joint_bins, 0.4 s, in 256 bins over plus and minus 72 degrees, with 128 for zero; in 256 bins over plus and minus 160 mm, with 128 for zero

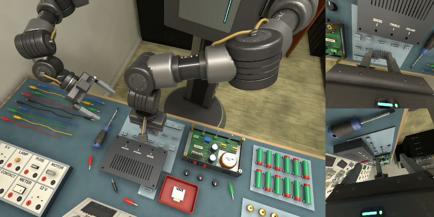R joints 83 42 -86 80 -62 39 35, 563 -186 141, -16 75 -64, -98 -20 0, 110. L joints 100 -3 -111 75 -71 15 0, 556 8 101, 0 0 -100, 21 -98 0, 39. Torso joints 705. Base. Camera 777 200 719, -45 -28 -85, -50 86 -2

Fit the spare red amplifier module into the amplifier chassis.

128 128 128 128 128 128 128 255 130 140 128 145 130 124 133 67 128 128 128 128
